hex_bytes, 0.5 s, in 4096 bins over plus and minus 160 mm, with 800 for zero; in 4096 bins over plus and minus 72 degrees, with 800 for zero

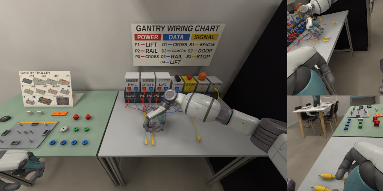R 64 561 361, 0 80 -60, -100 0 0, 12, tips 24 36 133, 26 81 135, 9 54 93. L -409 459 96, 14 97 -22, -86 0 -51, 12, tips 24 -35 133, 26 -81 136, 9 -54 93. Base. Head 0 37. Camera 603, 0 60 80, 100 0 0

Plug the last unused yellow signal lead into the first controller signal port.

84381F850800800800E74800800800800800800800800800800800800800800800E64800800800800800800800800800800800800800800
